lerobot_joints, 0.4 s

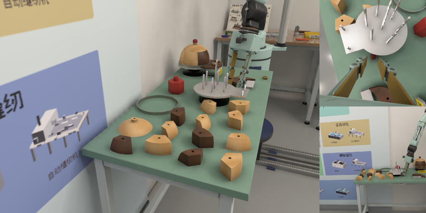R joints 12 32 126 -52 11 81, 686 -196 54, 21 -20 -96, -69 -73 0, 44. Torso joints 41. Base. Camera 1923 -397 512, -90 -12 -43, -12 99 -2
{"j1.pos": 12.4, "j2.pos": 31.9, "j3.pos": 126.4, "j4.pos": -51.5, "j5.pos": 11.1, "j6.pos": 80.9, "grip.pos": 25, "t1.pos": 41.1, "forward.pos": 0.0, "left.pos": 0.0, "turn_left.pos": 0.0}

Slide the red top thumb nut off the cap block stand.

{"j1.pos": 12.7, "j2.pos": 34.1, "j3.pos": 125.9, "j4.pos": -59.1, "j5.pos": 10.0, "j6.pos": 88.2, "grip.pos": 25, "t1.pos": 41.0, "forward.pos": 0.0, "left.pos": 0.0, "turn_left.pos": 0.0}
